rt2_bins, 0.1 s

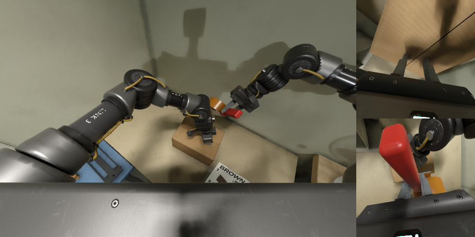R 459 -228 334, -8 51 -86, 43 79 43, 22. L 406 -177 149, -1 -31 -95, 100 -4 0, 40. Base. Head 0 56. Camera 121 -1 783, 56 0 -83, 0 -100 0

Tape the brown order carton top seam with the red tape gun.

0 139 144 131 132 135 132 254 128 128 128 128 128 128 162 128 128 128 128 128
